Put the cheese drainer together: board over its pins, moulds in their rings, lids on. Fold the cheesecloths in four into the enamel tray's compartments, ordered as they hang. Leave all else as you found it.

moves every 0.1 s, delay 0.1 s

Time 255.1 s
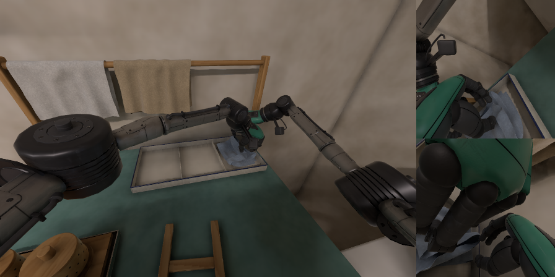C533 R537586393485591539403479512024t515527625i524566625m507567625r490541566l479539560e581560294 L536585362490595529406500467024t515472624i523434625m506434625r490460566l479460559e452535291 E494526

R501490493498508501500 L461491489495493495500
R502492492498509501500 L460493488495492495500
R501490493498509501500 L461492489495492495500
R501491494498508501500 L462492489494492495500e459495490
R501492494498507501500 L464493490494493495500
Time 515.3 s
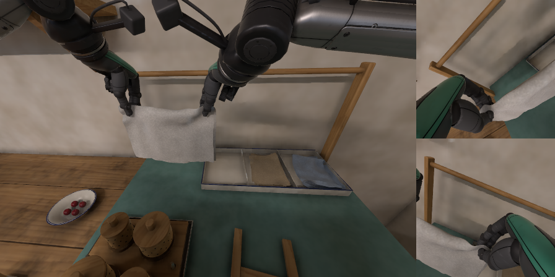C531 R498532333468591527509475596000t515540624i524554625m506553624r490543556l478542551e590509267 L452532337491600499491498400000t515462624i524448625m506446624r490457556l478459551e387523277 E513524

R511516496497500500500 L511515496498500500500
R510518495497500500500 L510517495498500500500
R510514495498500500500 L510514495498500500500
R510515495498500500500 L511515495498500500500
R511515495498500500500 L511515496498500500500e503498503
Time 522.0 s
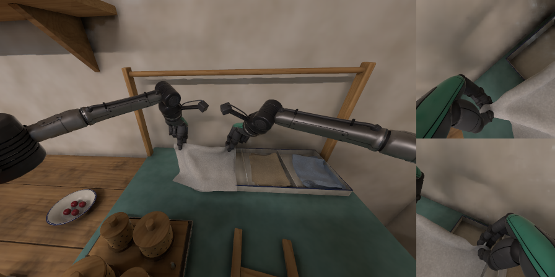C531 R518580364466594505508498600000t515540624i524554625m506553624r490543556l478542551e590535274 L471580369489597477491477403000t515462624i524448625m506446624r490457556l478459551e410533300 E513524

R501512512499501500500 L502511512499500500500
R501511511499500500500 L502511511499500501500
R501511510499500500500 L501511510499500501500
R501509510499500500500 L500510509499500500500
R501509509499500501500 L500509508
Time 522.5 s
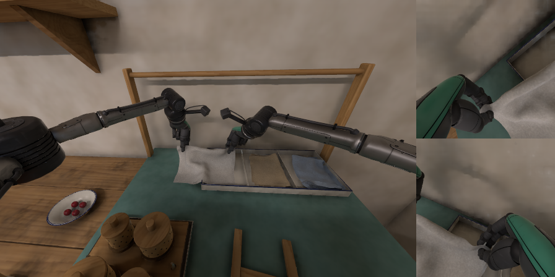C531 R519588371466594503509500600000t515540624i524554625m506553624r490543556l478542551e585538277 L472587376488596474492473404000t515462624i524448625m506446624r490457556l478459551e416536303 E513524

R501508508499500500500 L500509508
R501509507499500500500 L501508508500500500500
R501509508499501500500 L501509508
R501509508499501500500 L501509508499500500500
R501508508499500500500 L501509508
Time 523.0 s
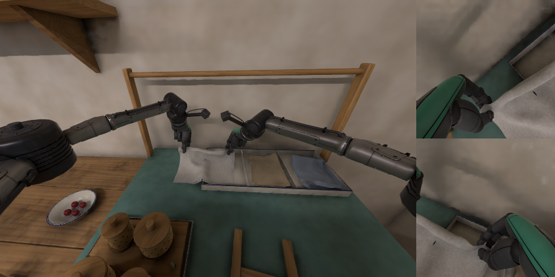C531 R519592375466594500509503600000t515540624i524554625m506553624r490543556l478542551e580541279 L473592380489596473491472404000t515462624i524448625m506446624r490457556l478459551e420538304 E513524

R500508508499500500500 L501507507
R500507507499500500500 L500507506500499500500
R500505505 L500506505
R500503503 L500504504499500501500
R500502502 L501502502
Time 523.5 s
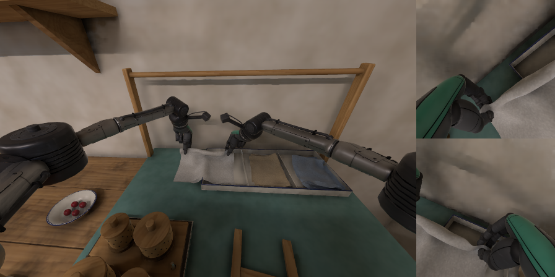C531 R519596379466594499509505599000t515540624i524554625m506553624r490543556l478542551e575544281 L473596383489595472492471405000t515462624i524448625m506446624r490457556l478459551e424540306 E513524

R499501501 L501500501500500500500
R500501500499500500500
hold
hold
Lm500504499
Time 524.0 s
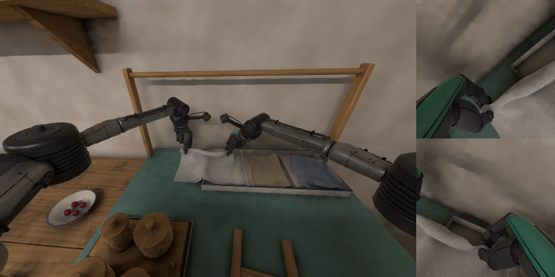C531 R519597380466594498509505599000t515540624i524554625m506553624r490543556l478542551e574544281 L473597384489595471492470405000t515462624i524448625m506446624r490457556l478459551e425540306 E513524

Rt501505498i499499499m500501500r500499502l500499501 L500500500t501495498i499501499m500500499r500501502l500500501
R500499500t500494500i500508500m501509501r500499503l501499503 Lt500505500i500491500m500492501r500504504l501502505
Rt500486501i500514500m501514501r500498508l501497506 Lt500512501i500486500m500487501r500502508l500501505
Rt500485501i500514500m501513501r500499505l501498507 Lt500514501i500484500m500487501r500501507l500501504
Lt500510501i500490500r500500505
Ri500503500m500503500r500500502 Lt500504500m500497500l500500502
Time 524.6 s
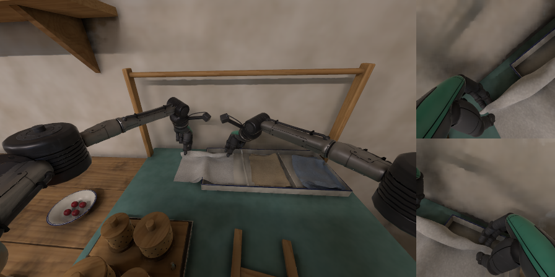C531 R519597380466594498509506599021t515529624i524565625m507565625r490541562l479539556e574544281 L473597384489595471492470405021t515471624i524436625m506435625r490460563l478460556e425540306 E513524

Rl500500502 Lr500500502
R500500500r500500502l500500501 Lr500500501
R500500501r500500502 L500500500l501500501
R500501501 L500501501
R501500502499500501500 L500501502
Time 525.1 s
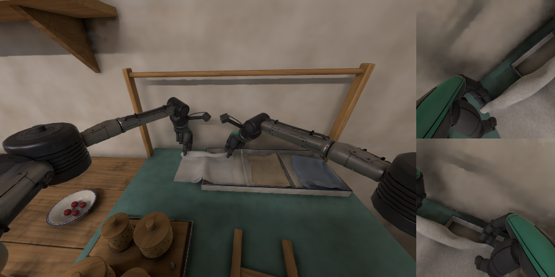C531 R519597380466594498509506599029t515525624i524568625m507568625r490541565l479539560e574545281 L473597384489595471492471405028t515475624i524432625m506432625r490460566l478460558e425540306 E513524

R501500503 L500500503l500501501
R501497504 L501497504
R500495504 L501495504
R500492503 L501493503
R500491501501500500500 L501492501501500500500
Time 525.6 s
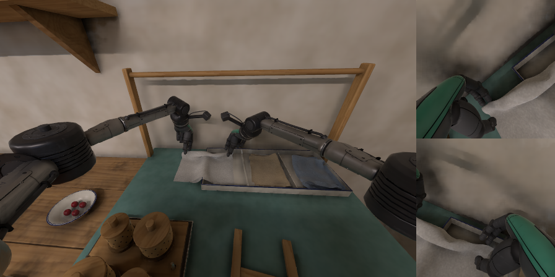C531 R520596382465594497509507599029t515525624i524568625m507568625r490541566l479539560e572545282 L473596386489595471492470405028t515475624i524432625m506432625r490460566l478461559e427540306 E513524

R501491500502500499500 L500491500502500500500
R501491499502500499500 L499491499502500500500e494493499
R500491498502500500500e506493499 L499491498502500499500e494493499
R500491498502500500500 L500492498502500499500
R500490499502500500500 L500490499502500500500
